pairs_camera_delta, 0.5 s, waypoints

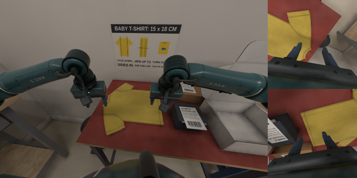R 122 64 420, 4 57 82, -99 -7 9, 63. L -170 69 409, -3 69 72, -99 6 -10, 67. Base. Head 7 38. Camera 420, 0 -79 -61

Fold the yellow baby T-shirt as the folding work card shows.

R: position x=-7 y=+44 z=-3 rotation rx=+11.8 ry=+1.0 rz=-1.2 grip=-20 | L: position x=+51 y=+55 z=-22 rotation rx=+6.2 ry=-8.7 rz=-6.3 grip=-25 | base forward=+0 left=+0 turn_left=+0.0
